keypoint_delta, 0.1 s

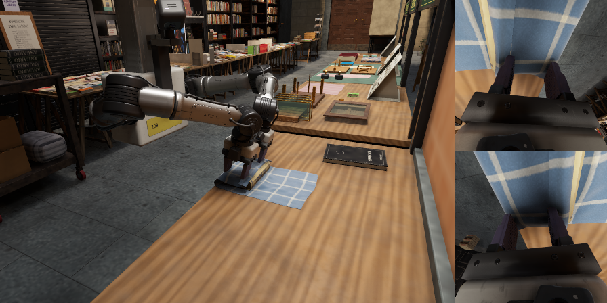R 15 418 812, -18 98 10, 86 21 -48, 50. L 78 418 925, -19 98 10, -86 -21 47, 50. Camera 472, -1 40 92, 100 3 0

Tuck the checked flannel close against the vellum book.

R501501500496499502504501498 L501501499497499501504501497
